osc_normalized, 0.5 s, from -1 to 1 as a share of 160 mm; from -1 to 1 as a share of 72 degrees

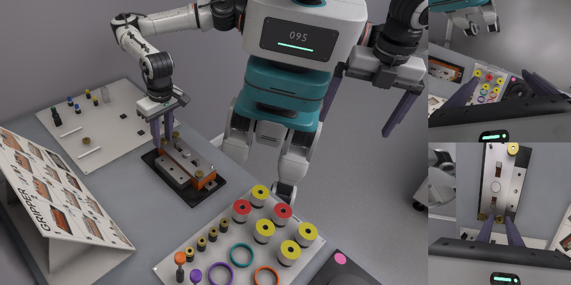R 389 -313 930, 0 0 -100, 88 -47 0, 33. L 407 167 1174, 0 0 -100, 0 100 0, 128. Base. Camera 1012 -13 1613, -69 -15 -71, -29 95 8

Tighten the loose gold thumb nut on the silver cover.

[0.000, -0.002, -0.002, 0.001, 0.003, 0.150, 0.51, 0.000, 0.000, 0.000, 0.000, 0.000, 0.000, -1.00, 0.000, 0.000, 0.000]
